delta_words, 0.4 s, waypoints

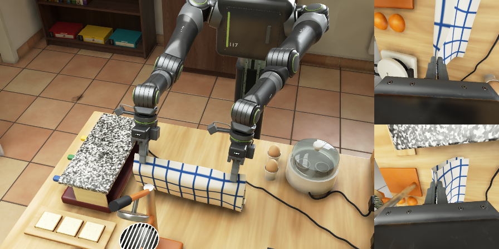R -148 943 922, -9 95 -31, 25 32 91, 3. L 130 944 845, -12 95 -30, 25 32 92, 3. Camera 2025, -1 66 75, 100 1 0

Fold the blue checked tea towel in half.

R down 1 tipaway 0 close 3 L up 1 tipaway 0 close 3
